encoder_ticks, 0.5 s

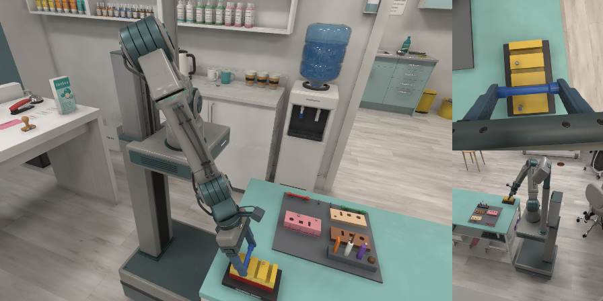R joints 77 48 32 119 -3 3 124, 432 -329 87, 45 2 -89, 3 -100 0, 84. Torso joints 581. Base. Camera 515 -763 666, -30 81 -50, 93 37 5
2922,2589,2407,3406,2018,2086,3454,84,581,0,0,2048

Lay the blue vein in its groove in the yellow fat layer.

2922,2614,2404,3395,2017,2081,3446,75,581,0,0,2048
